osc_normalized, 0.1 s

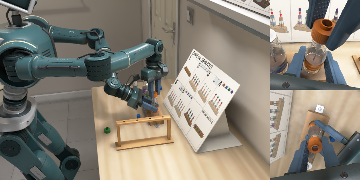R 562 -170 988, 0 0 -100, -87 -50 0, 26. L 563 -171 920, 85 -22 -48, -25 -97 0, 34. Base. Camera 301 -1313 1575, 14 89 -44, 98 -17 -4

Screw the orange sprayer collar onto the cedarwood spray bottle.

[0.000, 0.000, -0.011, 0.000, 0.000, 0.000, 1.00, 0.000, 0.000, 0.000, 0.000, 0.000, 0.000, 1.00, 0.000, 0.000, 0.000]
